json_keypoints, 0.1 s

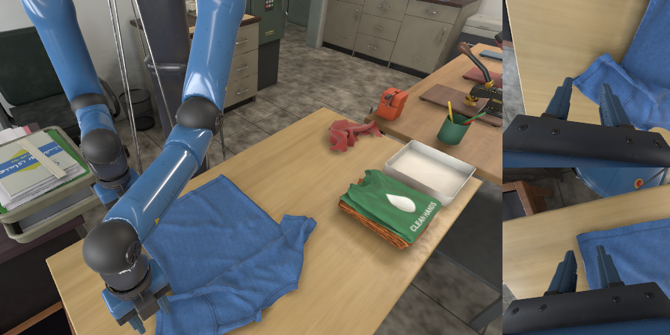R 370 -47 61, 0 0 -100, -65 76 1, 32. L 622 70 66, 3 4 -100, -66 75 1, 42. Base. Camera 849 258 650, -75 1 -66, 1 100 0
{"right": {"points": [370.4, -47.7, 181.3, 386.8, -66.9, 61.1, 352.9, -27.4, 61.5]}, "left": {"points": [617.6, 65.5, 186.1, 601.2, 93.5, 66.4, 642.0, 46.6, 66.0]}, "base": [0.0, 0.0, 0.000]}

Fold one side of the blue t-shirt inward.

{"right": {"points": [370.9, -47.4, 177.7, 387.4, -66.6, 57.6, 353.5, -27.2, 57.9]}, "left": {"points": [620.2, 67.4, 181.4, 603.3, 94.7, 61.7, 644.0, 47.9, 61.4]}, "base": [0.0, 0.2, 0.000]}
